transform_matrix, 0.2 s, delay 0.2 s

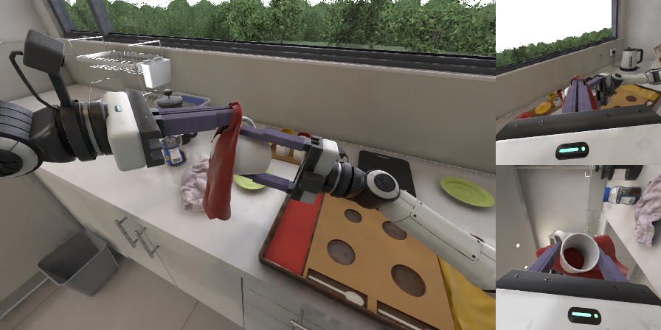R 481 -13 238, 32 94 14, -3 16 -99, 86. L 456 8 331, 46 -88 -13, -89 -46 -4, 2. Base. Head -3 39. Camera 156 -5 468, 78 -4 -63, -5 -100 0
right matrix: 0.946 -0.028 0.323 0.481 -0.315 0.160 0.936 -0.013 -0.077 -0.987 0.142 0.238; gripper: 0.086
left matrix: 0.024 -0.885 0.464 0.456 -0.137 -0.463 -0.876 0.008 0.990 -0.042 -0.132 0.331; gripper: 0.002
base: 0.000 0.000 0.000
head: -0.053 0.680

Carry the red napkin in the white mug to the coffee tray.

right matrix: 0.946 -0.027 0.323 0.481 -0.315 0.160 0.935 -0.013 -0.077 -0.987 0.143 0.239; gripper: 0.092
left matrix: 0.023 -0.885 0.465 0.456 -0.136 -0.463 -0.876 0.008 0.990 -0.042 -0.131 0.331; gripper: 0.000
